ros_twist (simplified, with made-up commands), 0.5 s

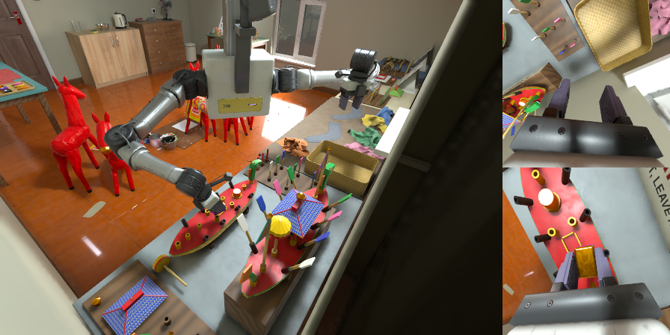R 514 -173 897, -19 46 -87, 92 40 0, 29. L 330 400 1170, 0 0 -100, 0 100 0, 50. Base. Camera 1125 -225 1552, -76 21 -62, 24 97 4

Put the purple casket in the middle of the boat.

right_twist: {linear: {x: -0.074, y: 0.020, z: -0.041}, angular: {x: 0.00, y: -0.01, z: 0.50}}
right_gripper: {position: 0.000}
left_twist: {linear: {x: 0.000, y: 0.000, z: 0.000}, angular: {x: 0.00, y: 0.00, z: 0.00}}
left_gripper: {position: 0.050}
cmd_vel: {linear: {x: 0.000, y: 0.000}, angular: {z: 0.000}}
